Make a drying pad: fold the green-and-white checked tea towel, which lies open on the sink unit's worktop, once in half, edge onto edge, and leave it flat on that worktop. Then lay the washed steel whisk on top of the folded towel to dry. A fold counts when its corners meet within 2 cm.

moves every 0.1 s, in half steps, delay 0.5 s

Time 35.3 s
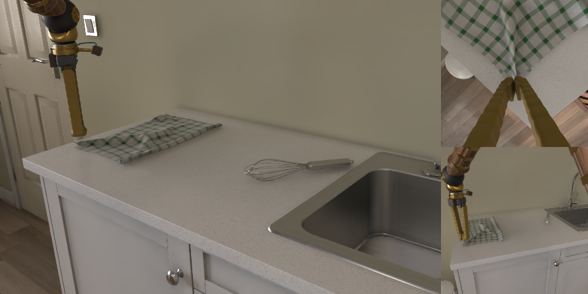C520 R395610578500600500520500402000

hold
R500498500
R500484500
R501468499
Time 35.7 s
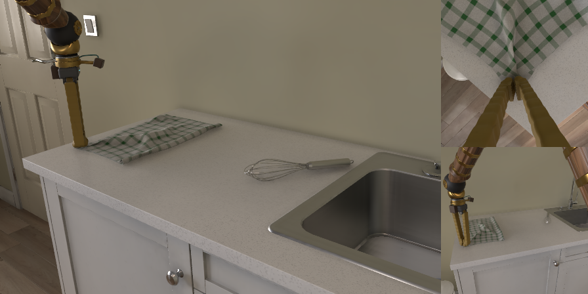C520 R395615578500600500520500402000

R507450499
R516438499
R533440497
R550452495499500499530
R550462495
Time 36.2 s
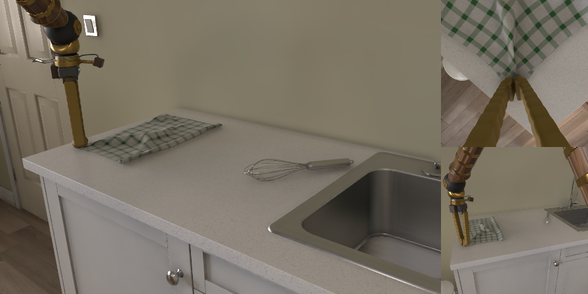C520 R395613578500600500520500402000

R540472496
R523486498
hold
R500500500
